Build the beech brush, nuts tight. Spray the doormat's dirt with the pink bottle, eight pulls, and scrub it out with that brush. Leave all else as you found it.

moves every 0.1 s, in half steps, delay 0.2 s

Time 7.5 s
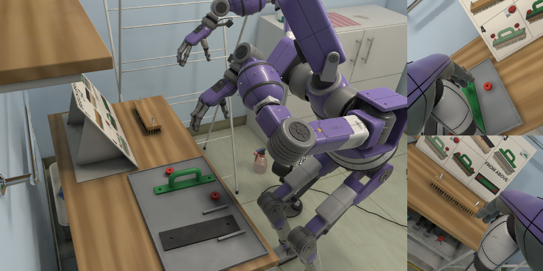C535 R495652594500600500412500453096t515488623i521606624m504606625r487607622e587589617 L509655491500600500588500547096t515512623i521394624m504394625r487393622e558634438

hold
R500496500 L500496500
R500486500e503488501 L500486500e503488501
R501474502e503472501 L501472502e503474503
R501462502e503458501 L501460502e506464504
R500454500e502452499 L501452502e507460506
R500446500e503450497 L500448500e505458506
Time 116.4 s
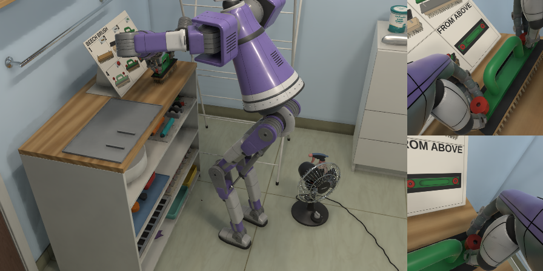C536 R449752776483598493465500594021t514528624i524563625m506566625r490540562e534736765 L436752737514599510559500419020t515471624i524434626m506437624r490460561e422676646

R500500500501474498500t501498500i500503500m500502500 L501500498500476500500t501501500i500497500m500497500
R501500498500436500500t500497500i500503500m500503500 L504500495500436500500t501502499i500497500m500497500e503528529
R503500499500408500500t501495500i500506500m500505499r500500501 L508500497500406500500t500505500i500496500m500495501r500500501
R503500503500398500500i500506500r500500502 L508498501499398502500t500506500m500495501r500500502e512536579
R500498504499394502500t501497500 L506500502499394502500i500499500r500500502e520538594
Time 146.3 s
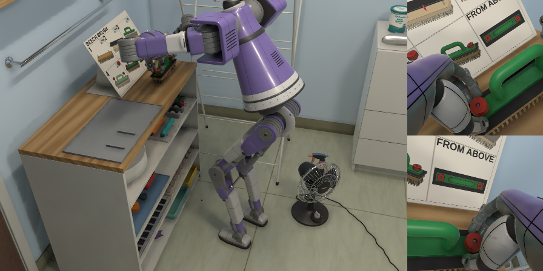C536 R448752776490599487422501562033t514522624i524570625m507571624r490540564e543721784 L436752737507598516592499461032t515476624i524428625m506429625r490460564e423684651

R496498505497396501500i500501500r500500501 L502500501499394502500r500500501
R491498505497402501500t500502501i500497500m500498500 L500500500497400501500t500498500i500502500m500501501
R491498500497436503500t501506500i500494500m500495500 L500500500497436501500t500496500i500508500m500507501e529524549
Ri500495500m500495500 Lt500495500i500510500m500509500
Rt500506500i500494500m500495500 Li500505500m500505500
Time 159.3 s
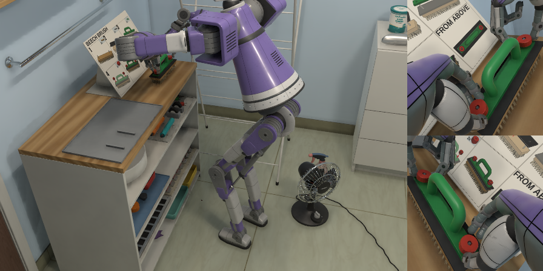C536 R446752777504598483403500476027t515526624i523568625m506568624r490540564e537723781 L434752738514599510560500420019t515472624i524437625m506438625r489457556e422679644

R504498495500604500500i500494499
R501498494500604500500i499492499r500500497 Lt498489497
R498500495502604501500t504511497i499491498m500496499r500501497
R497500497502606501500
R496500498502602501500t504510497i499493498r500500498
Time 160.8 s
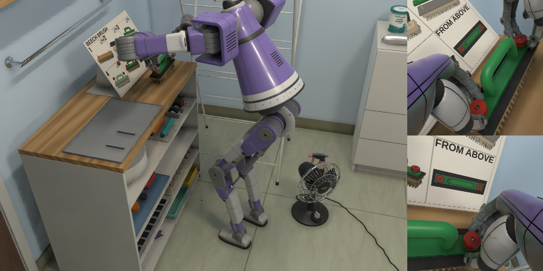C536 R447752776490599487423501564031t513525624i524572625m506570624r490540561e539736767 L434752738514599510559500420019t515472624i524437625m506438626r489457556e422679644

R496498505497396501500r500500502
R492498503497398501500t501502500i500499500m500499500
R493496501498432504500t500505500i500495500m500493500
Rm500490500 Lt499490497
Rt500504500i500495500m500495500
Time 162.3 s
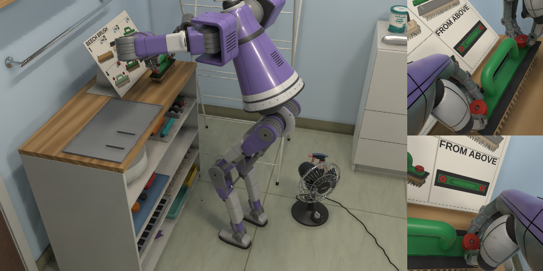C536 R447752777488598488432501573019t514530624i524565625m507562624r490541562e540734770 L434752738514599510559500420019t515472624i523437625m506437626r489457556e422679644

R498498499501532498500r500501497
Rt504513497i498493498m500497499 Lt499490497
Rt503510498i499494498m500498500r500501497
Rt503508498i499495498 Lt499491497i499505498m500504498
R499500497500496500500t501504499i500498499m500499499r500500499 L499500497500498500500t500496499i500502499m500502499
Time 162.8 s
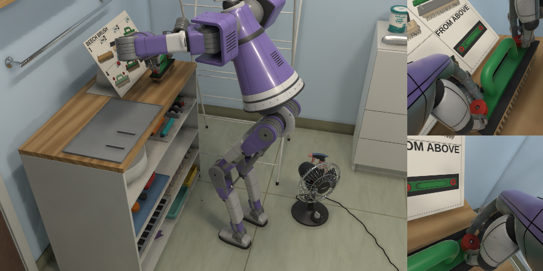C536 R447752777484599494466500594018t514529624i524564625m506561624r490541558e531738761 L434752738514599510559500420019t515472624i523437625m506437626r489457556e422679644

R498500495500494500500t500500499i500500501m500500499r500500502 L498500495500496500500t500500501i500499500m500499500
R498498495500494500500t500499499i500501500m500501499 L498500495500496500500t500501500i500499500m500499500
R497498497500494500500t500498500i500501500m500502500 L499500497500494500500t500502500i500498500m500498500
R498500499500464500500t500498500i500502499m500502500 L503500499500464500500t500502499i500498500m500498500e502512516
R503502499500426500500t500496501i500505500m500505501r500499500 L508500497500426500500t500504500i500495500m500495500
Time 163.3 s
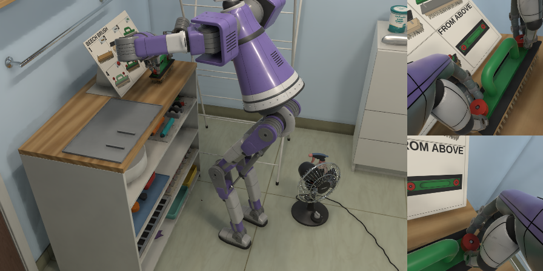C536 R446752776484599494462500592022t514528623i524566626m506563624r490542558e531738761 L433752737513599511562500422023t515474624i524435625m506436625r489457556e422680644

R504502502500400500500t500495501i500506500m500509501r500499503 L509500500500400500500t500505500i500494500m500492500r500502504e508538567
R501500503498396499500t501496501i499504500m501509501r500499505 L506502501500396500500r500501505e515538587
R498498504497396501500t501497500i499502500m501505500r500499506 L503500503499396502500t500502500r500501505
R498498506497396501500 L503500503499396502500m500499500r501501505
R496498505497396501500 L502500501499394502500r501501505e538540593
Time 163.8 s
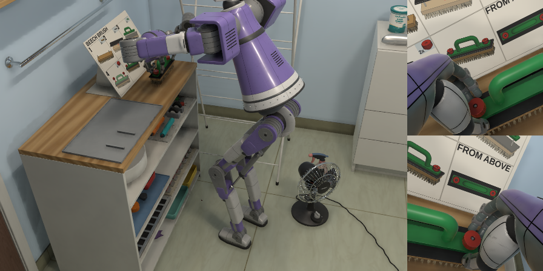C536 R447752776494599485411501545035t514523625i524572625m506572625r490540562e541733773 L434752737504598517598499481035t515479624i524429625m506428625r489458560e424687655

R492498503497398501500t500503500i500498500m500499500r500500501 L500500500499396502500t500498500i500501500m500502500r501501504
R491498500497430503500t500505500i500492500m500493500r500500501 L500500500497430501500t500495500i500506500m500508500
Rt500505500i500495500m500490500 Li500509500m500505500
R498498499500496500500t500504500i500494500m500495500 Lt500496500i500504500m500506500
R502500501500506500500t500504500i500499500m499500500 L498500499500504500500t500496500i500504500m500505500
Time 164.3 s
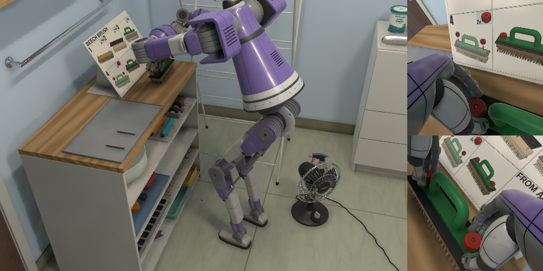C536 R446752776505598483405500469029t515525624i524569626m507569625r490540566e537721783 L434752737491599514583500555029t515476624i524431625m506432626r490459566e433697675

R504500500500536500500t500504500m500502500 L499500502500536500500t500496500i500499500
R509502500500574500500t500502500i500498500m500499500 L500500500500574500500t500496500m500500499e468468449
R508500497500596500500t501504499i500495499m500496499r500500499 L501500498500598500500t500495498i500502499m500503498
R504500495500604500500t502511497i499492498m500492498r500500497e519544460 L499500497500604500500t500489497i499507498m500507497r499500497e462456412
R502500496502604501500t502519494i499490497m499489496 L497498497501604498500t501483495i498512497m499509497
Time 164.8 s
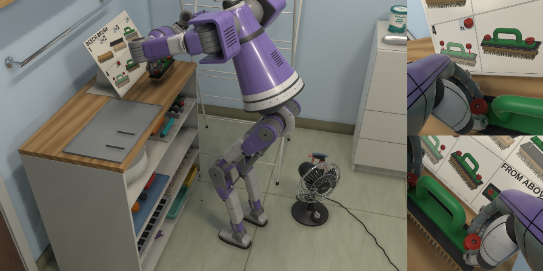C536 R447752776498598483401501512022t514529624i524565626m506566625r490540566e543726781 L434752737497599517599500516021t516471624i524434625m506436625r491459566e428692667

R499500497502604501500i499493498r500500497 L496498498501604498500t500483495i498512497e478458405
R499500497500602500500t503520494i499493498m499489496r500500497 L496498500501602498500t500483494i498513496r500500497
R498498499500600500500t504519494 L494498504501600498500i499515496m500504499e491458435
R498498499503572499500t505519494r500500497 L492498503503570499500t498484495r500500497
R496498498503532499500t506518495r500501497 L497496503503530499500t497484495m501502500r500499497
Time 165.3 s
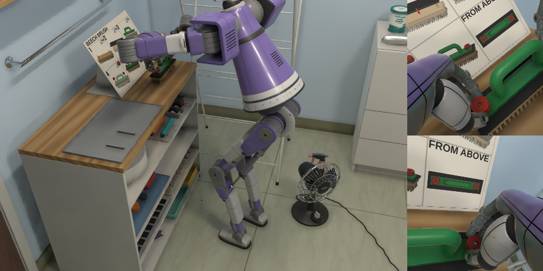C536 R447752776486598489442500582019t513530624i524562625m506566625r490540561e539735769 L434752737511599512578499437016t518469624i523433625m505441623r490459562e423684649

L501498503t496484495i499512497
Rt507516495i499495499r500501498 Lt499489497i499510497m500502499r500499497
Rt507515496i499496499r500501498 Lt500491497i499509497m500501499
R499500497t506512497i499496499m500491497 Lt500494499i499508498m500500499r500499498
R502500501t502505499i500498499m500496499r500500501 Lt500495498i499507498m500498500
R506500502t499500500i500500499m500501500 Li499509498r500499499
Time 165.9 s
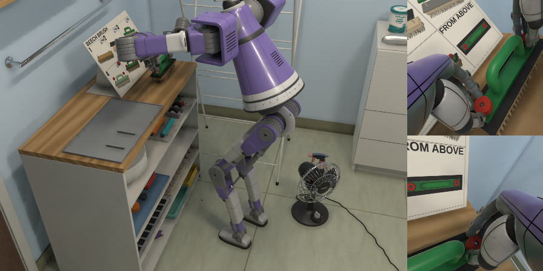C536 R446752776484598494462499593019t512530624i524562625m506566626r490542557e532737763 L433752737513599510562500422014t514469623i524434626m506444623r490458556e422680644

R506500502t500499500i500501500 Lt501492499i499510498m500500501
R504500502500498500500t500499500i500502500m500502500 Lt501490498i499511497m500502500
R503500499498466499500t501498500i500503500m500502500 Lt501489497m500503500
R503502499499426497500t501496500i500505500m500504500 Lt501492498i499508498m500501500
R504500502500402500500t502493500i500508500m500505499r500499504 Lt501495499i499507498m500498501
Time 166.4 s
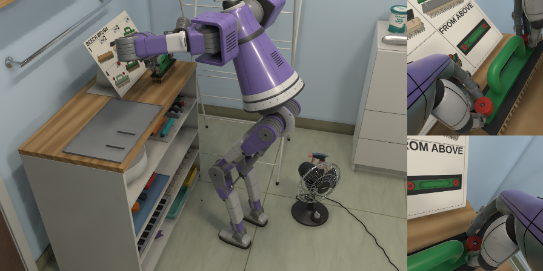C536 R447752776484598493460500591023t511528624i524564625m506568626r490541558e533737763 L433752737514599510562500422014t514469624i524435626m506444623r490457555e422680644

R501500503499396502500t502495500m500503499r500499505 Lt501497499i499506498m500497501r500500501
R498498504499394502500t502497500r500499506 Lt501498499i499505498m500497501r500501502
R498498506498394499500t502499500r500500504 Lt501499500i499504499m500498501r500501503
R494498504498394499500m501500500 Lt500497500i499505499r500501503
R492498503497400501500t501502500i500499500m501499500r500500502 Lt501494499i499507499m500501500
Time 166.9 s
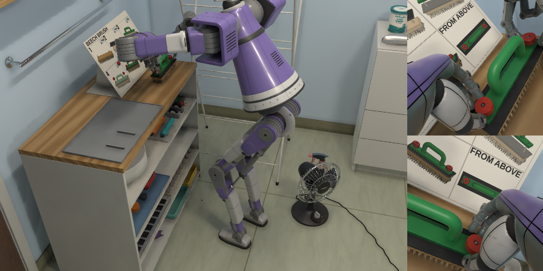C536 R448752776498599484402501518036t514522624i524572625m506573625r490540564e544727780 L433752737514599510562500422017t515471624i524435625m506442624r490458557e422680644

R493496501497430503500t500505500i500494500m500493500r500500501 Li499507498r500500499
Ri500490500m500490500
R500500500499496502500t500504500i500496500m500495500 Lt501496499i500505498r500500499
R500500500500506500500t500499500i500496500m500496500 Lt500497499i500505499m500499500r500500501
R503500499500536500500t501503499i499500500m500500499 Li500504499r500501503
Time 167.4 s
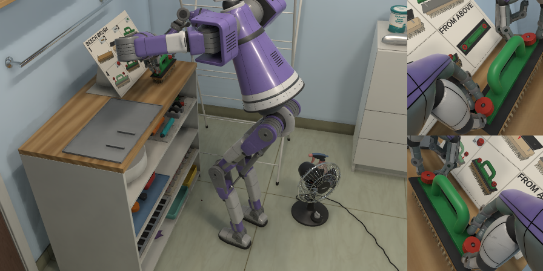C536 R447752777505598483405500469025t515525624i524565625m506564625r490540566e537721784 L433752737514599510562500422016t515470624i524436626m506442624r490458558e422680644

R507502499500574500500t501510497i499497499m500496498r500500498
R508500497500596500500t502518495i499494498m500494497r500500497 Lt501496499i499505498
R506500496500602500500t502518495i499493498m499491497e518544462 Lt501495499m500501500
R500498496502602501500i499493498m499490496r500500497 Lt501494499i499506499
R500498496502602501500m499489496r500500497 Lt501493499i499507499m500502500r500499499
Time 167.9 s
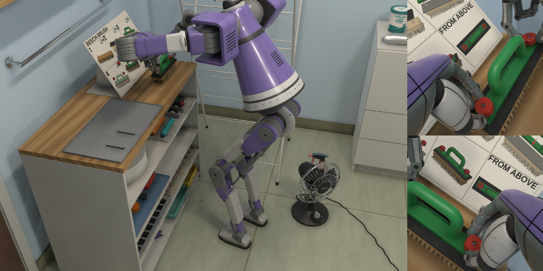C536 R448752776497598483402501522020t513529623i524563624m507565625r490540564e544725782 L433752737514599510562500422017t515471624i524436625m506441624r490459560e422680644

R499500497502606501500t507516496 Lr500499498
R496500500500602500500t509516496m500488496r500500497 Lt502495499i499506498
R496498500501570498500 Lt502496499i499505498m500499500
R499498502503534499500 Lt501498499m500498500
Rt502515496i500499500m499487495r500501498 Lt501498500i499504499r500501502
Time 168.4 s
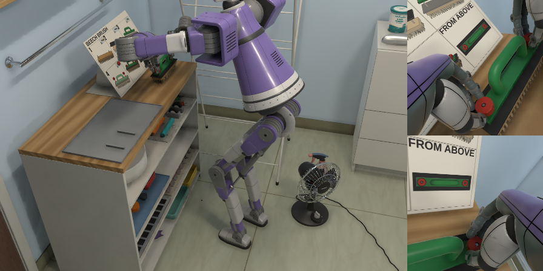C536 R447752776484598491455500589018t513529623i523559623m507565625r490540560e536736767 L433752737514599511562500422015t515470624i524436626m506443624r490458559e422680644

Rt501516495i500499500r500501498
Rt501517495m499486494 Li499505499r500501503
Rt501514496m499489496r500501499 Li499505499r500500501
Rt500506499m500495499 Lt500499500i500502500
R499494502t500499500i500501500m500501500r500500501 L500494500t500501500i500499500r500500499
R499464502t500499500i500502500r500499501 L501460498m500499500
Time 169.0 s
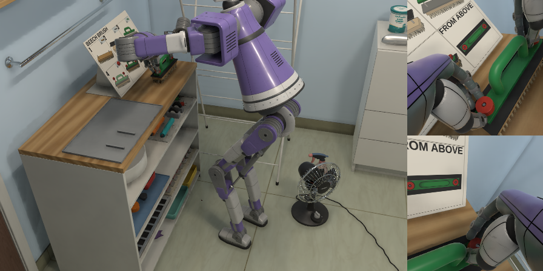C536 R447752776484598494462499592015t516530624i523557623m507564625r490542557e533737764 L433752737514599511562500422016t515470625i524435626m506441624r490459561e422680644

R498428499t500499499i500503500m500502499 L499420497t500499500i500501500m500501500r500500499e497448486
R498412490501492498500t500497500i500505501m500504500r500499501 L485406478499492502500t500501500i500500499m500497500r500500501e500438474
R496420483502482496500t499498500i500505501m500502500r500499504 L468420453497482503500t500506500i500495500m500490501r500500503
R492444477502474494500t499493501i501511502m500506500r500499506 L451448431494476504500t500512500i500489500m500484501r500501504
R490466472505468493500t499488501i501515501m500511500r500500506e484480517 L442470418492472503500t500516500i499485500m500481501r500501504
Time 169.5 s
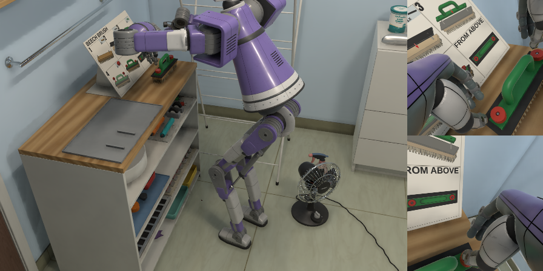C536 R447738776485599494459499591022t516527624i523561624m507567625r490541558e528733766 L431737734512599511565500424018t515471625i524435626m506440624r490459561e422671641

R491486470505466493500t499483501i501518501m500516500r500500504e495486515 L439486415492470503500t500518499i499483499m500481500
R492492473504466495500t500482500i500519500m500517500 L436488411491470505500t500518500i500482500m500482500
R491498470504466495500t500482500i500519500m500517500r500500501 L437486414491470505500t500519500i500482500m500482500e520492434
R489500469504466495500t500486500i500514500m499514500r500500501 L435486413491470505500t500518500i500483500m500482500e522492440
R489500469504466495500i500508500 L437486414493468506500t500514498m500485500e524494440
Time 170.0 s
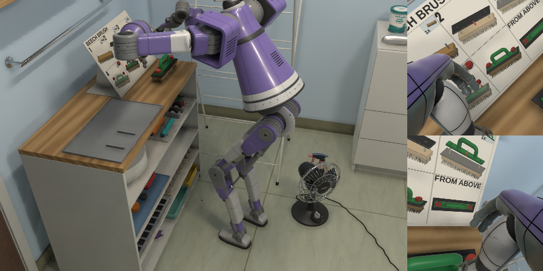C536 R445731768491599495434498575063t515508625i524585626m507586625r490540565e524728770 L416730712506600507582499443069t515495625i524410626m506412626r490460565e426667622

R490500472504466495500 L437486414493470506500i500493498e525498448
R491502470504466495500m500501500 L442486418492472503500
R491502470504466495500 L447488427492474503500r500500501
R492504473504470495500 L461494448494480504500i500499500
R492502477504472495500 L475494467497488503500
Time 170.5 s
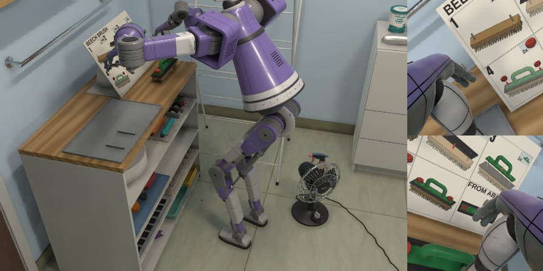C536 R442731760498600498413499549085t515497625i524597625m506597625r490540566e523727771 L398726688501600501595499469096t515512623i524395624m506394626r490460566e433666606

R494502484503480497500 L489496484
R498500490503488499500
R500500496500494500500
hold
R500502500
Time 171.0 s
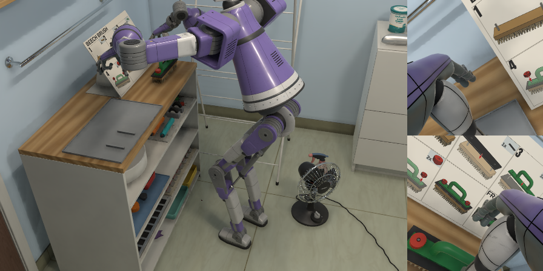C536 R441732756500600501406500534085t515497625i524597625m506597625r490540566e521726772 L395725684500600500597500475096t515512623i524394624m506394626r490460566e434667603

hold
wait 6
Li499500500r500501503
Li498500500m499500500r500501521
Li498500500m498500500r498477548
Li498500500r498442551
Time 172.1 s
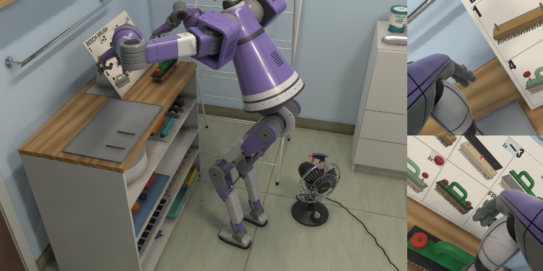C536 R441732756500600500406500534085t515497625i524597625m506597625r490540566e522726772 L395725684500600500597500474096t515512623i524394624m506394626r490460567e434667603

Lr498439532
hold
Lr500480498
hold
hold
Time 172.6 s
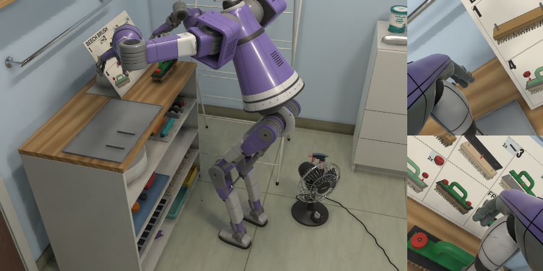C536 R441732756500600500406500534085t515497625i524597625m506597625r490540566e522726772 L395725684500600500597500474096t515512623i521394624m504394626r488401623e434667603

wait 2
Rt500499500i499502500m500501500r500500502
Rt500496499i498505500m500503500r500499516
Rt500493499i498507499m499506500r498514542
Rt500492499i498506499m498508500r497544553
Ri499504499r497559538
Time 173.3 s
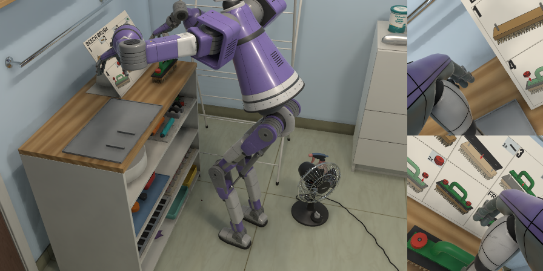C536 R441732756500600500406500534088t515496625i523599626m506598625r490539570e522726772 L395725684500600500597500474096t515512623i521394624m504394626r487394622e434667603

Rr499553514
Rr501525500
Rm500501500r501513498
Rr500505499
Rt500499500
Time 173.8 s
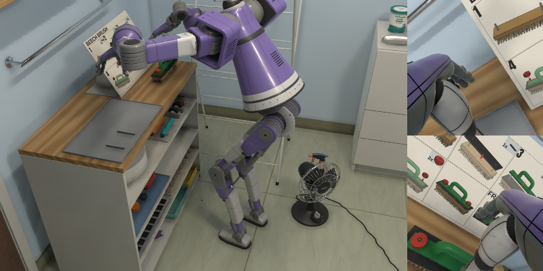C536 R441732756500600500406500534096t515488623i521606624m504606626r487602623e522726772 L395725684500600500597500474096t515512623i521394624m504394626r487394622e434667603

hold
hold
hold
hold
hold
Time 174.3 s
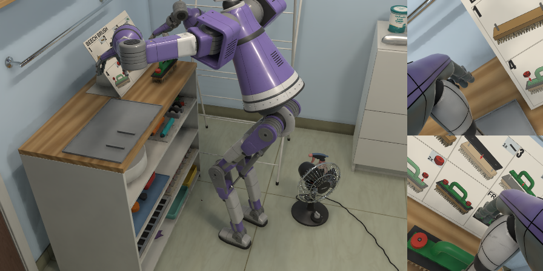C536 R441732756500600500406500534096t515488623i521606624m504606626r487606622e522726772 L395725684500600500597500474096t515512623i521394624m504394626r487394622e434667603

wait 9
R501532503t500502501i500497501m500497500r500498500
R502566505500498500500t500504501i500495501m500495499r500495500
R502586505t500504501m500495500
R501582503t500506501i500494500m500495500r500496500
R502580501t500506500m500495500r500496500
R501576498t500504500r500496500
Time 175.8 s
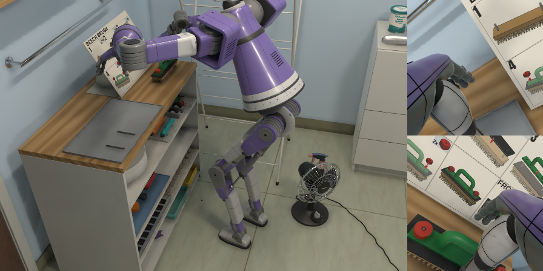C536 R441745757500600500406500533095t515491624i521601625m504601625r487602622e527730770 L395725684500600500597500474096t515512623i521394624m504394626r487394622e434667603

R500558500
R500536500
R500516500t500497499i500499500
R500508500t500500499i500500501
R500504500t500501500i500500501
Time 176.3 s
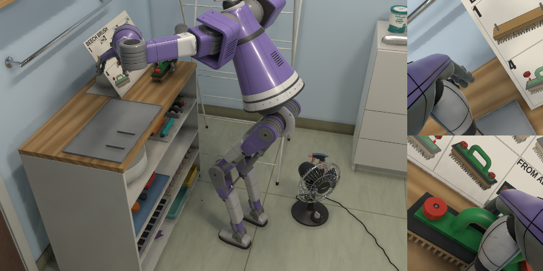C536 R442760757500600500406500533086t515496624i521597625m504597625r488598622e534735767 L395725684500600500597500474096t515512623i521394624m504394626r487394622e434667603

Ri500501500
Ri500500499
Rt500504500i500500499m500497500r500498500
Rt500506500i500495500m500494500r500495500
Ri500494500
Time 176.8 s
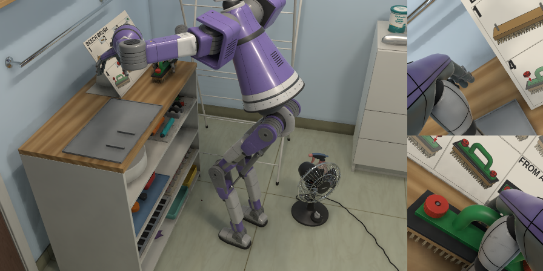C536 R442761757500600500406500533085t515497624i521597625m504597625r488597622e534735767 L395725684500600500597500474096t515512623i521394624m504394626r487394622e434667603

Rt500506500i500494500m500495500r500495500
Rt500506500i500495500m500495500r500495500
Ri500494500m500495500r500495500
Rt500505500i500494500m500495500r500495500
Rt500505500i500494500m500495500r500495500
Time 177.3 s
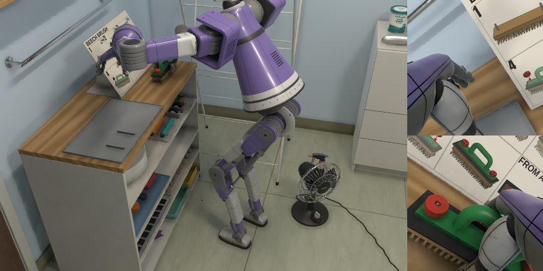C536 R442760757500600500406500533068t515506624i521589625m504589625r488590622e534735767 L395725684500600500597500474096t515512623i521394624m504394626r487394622e434667603

Rt500505500i500494500m500495500r500495500
Rt500505500i500495500m500495500r500495500
Rt500504500i500495500m500495500r500495500
Rt500499500i500495500m500495500r500495500
Ri500495500m500495500r500495500
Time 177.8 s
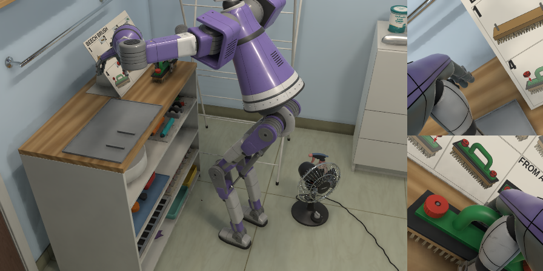C536 R442760757500600500406500533054t515512624i521580625m504581625r488582622e534735767 L395725684500600500597500474096t515512623i521394624m504394626r487394622e434667603

Rt500507500i500497500m500499500r500494500
Rt501525496i500489498m500496499
Rt503540490i499482496m500492498r500495499 L500500500
Rt504544487i499478495m500489497r500493499
Rt504544486i499476494m500487497
Ri500475494
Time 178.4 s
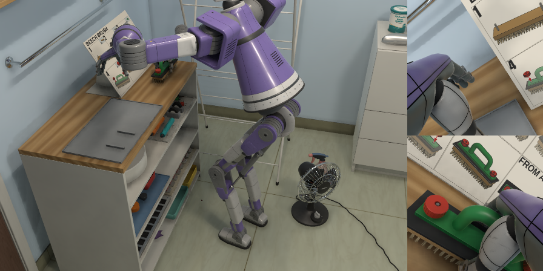C536 R442761757500600500406500533049t515514624i521577625m504578625r488578622e534735767 L395725684500600500597500474096t515512623i521394624m504394626r487394622e434667603

Rm500487497
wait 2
R500498500
R500492500
R500482500
R498470499
R498460499e486486513
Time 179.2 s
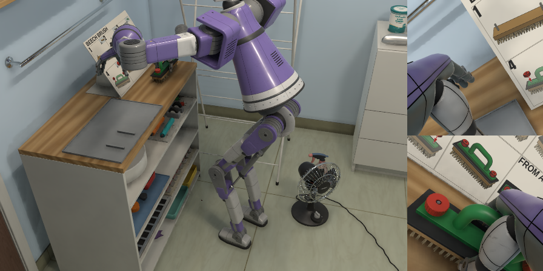C536 R442760757500600500406500533048t516515624i521577625m504577625r487577622e534735767 L395725684500600500597500474096t515512623i521394624m504394626r487394622e434667603

R500448500
R502440501
R500442500t501543486r501492498
R500452500
R500464500
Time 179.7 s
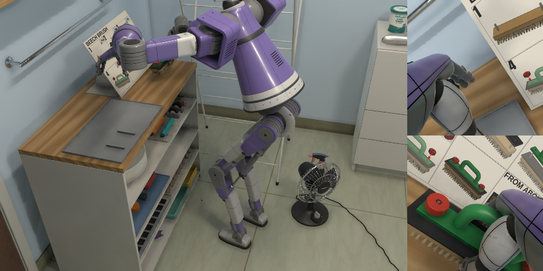C536 R442748757500600500406500533048t517515624i521577625m504577625r487577622e531732770 L395725684500600500597500474096t515512623i521394624m504394626r487394622e434667603

R500478500
hold
R500496500
hold
hold
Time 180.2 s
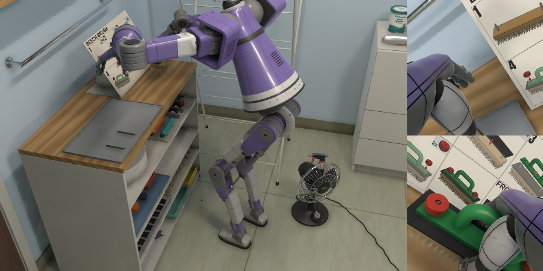C536 R442742757500600500406500533048t516515624i521577625m504577625r488577622e527729771 L395725684500600500597500474096t515512623i521394624m504394626r487394622e434667603

hold
hold
hold
Rt500543486r501493499
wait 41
Ri499475494m501487497r500493498
hold
hold
